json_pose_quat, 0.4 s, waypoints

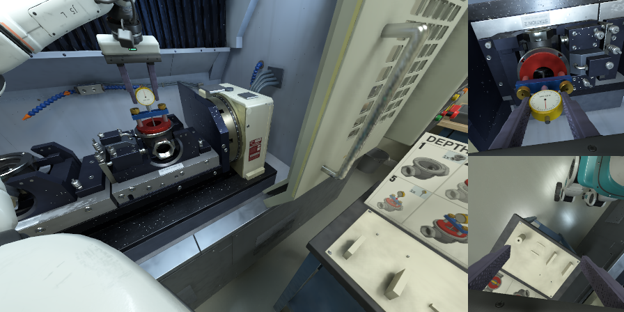R 312 -285 1266, 0 0 -100, 0 100 0, 128. L 443 573 1234, 14 32 -94, -90 43 1, 55. Base. Camera 144 46 1386, 68 42 -60, 52 -85 0
{"right": {"position": [0.312, -0.285, 1.266], "rotation": [0.000, 0.000, -1.000, 0.000], "gripper": 0.128}, "left": {"position": [0.443, 0.573, 1.234], "rotation": [0.144, -0.524, 0.833, 0.099], "gripper": 0.055}, "base": [0.000, 0.000, 0.000]}

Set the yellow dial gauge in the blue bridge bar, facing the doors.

{"right": {"position": [0.312, -0.284, 1.266]}, "left": {"position": [0.443, 0.573, 1.226], "rotation": [0.145, -0.527, 0.831, 0.100], "gripper": 0.045}}
